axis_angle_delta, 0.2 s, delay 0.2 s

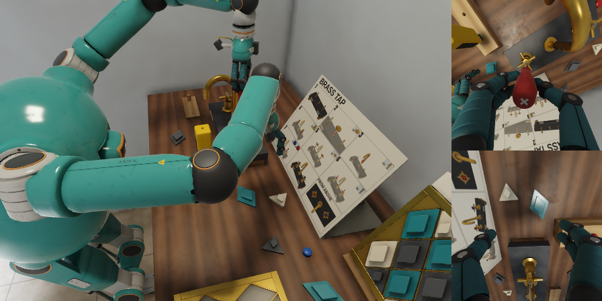R 557 -78 150, 0 0 -100, -100 -1 0, 104, tips 0 -61 146, 12 60 147, -12 60 147. L 550 93 280, 0 0 -100, 54 84 0, 17, tips 0 17 145, 12 -19 146, -12 -16 145. Base. Camera 342 -656 692, 15 74 -65, 98 -21 -2

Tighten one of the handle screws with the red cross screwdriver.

right position: 0.0 0.0 0.0; thumb: 0.0 0.0 0.0; index: 0.0 0.0 0.0; middle: 0.0 0.0 -0.1
left position: 0.1 0.0 0.3; rotation: 0.58 0.80 -0.16 0.1; gripper: 0.2; thumb: 0.0 -2.6 -1.3; index: 0.0 2.3 -1.0; middle: 0.0 1.8 -0.8
base: 0.0 0.0 0.0
